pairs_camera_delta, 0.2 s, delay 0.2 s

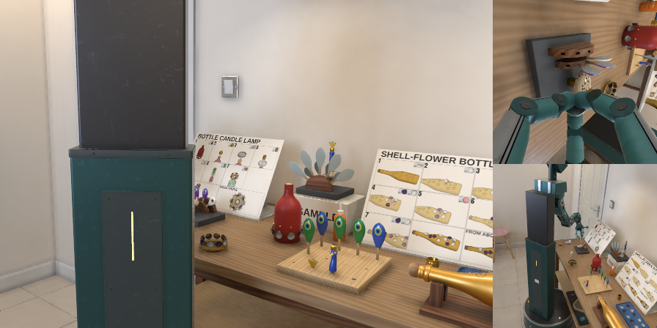R -232 62 1524, 54 75 -39, 13 -53 -84, 2, tips 0 -7 151, 6 4 151, -12 7 152. Base. Camera 424, 2 -99 -16

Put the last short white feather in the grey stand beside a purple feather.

position x=+17 y=+26 z=+8 rotation rx=+0.5 ry=-0.2 rz=+0.2 grip=-2 thumb thumb_x=-1 thumb_y=+7 thumb_z=-3 index index_x=-17 index_y=-2 index_z=-9 middle middle_x=+24 middle_y=-9 middle_z=-15 | base forward=+0 left=+0 turn_left=+0.0
